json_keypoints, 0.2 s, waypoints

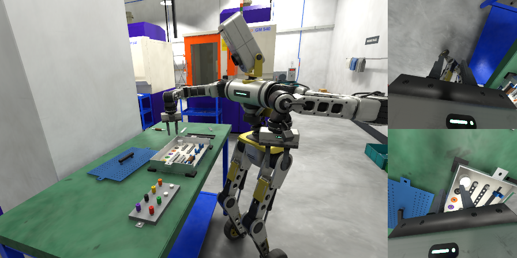R 400 -252 98, -1 0 -100, -96 28 1, 34. L 301 385 147, 0 0 -100, 65 -76 0, 39. Base. Camera 798 775 478, -44 -84 -32, -88 48 -5
{"right": {"points": [401.2, -252.7, 218.2, 426.0, -259.9, 98.0, 374.5, -244.9, 98.4]}, "left": {"points": [300.2, 385.7, 267.1, 319.9, 363.0, 147.2, 281.4, 408.0, 147.0]}, "base": [0.0, 0.0, 0.000]}

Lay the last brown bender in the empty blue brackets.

{"right": {"points": [396.4, -316.4, 218.2, 422.1, -319.1, 98.0, 368.8, -313.3, 98.4]}, "left": {"points": [300.1, 385.6, 267.2, 319.9, 362.9, 147.3, 281.3, 408.0, 147.1]}}
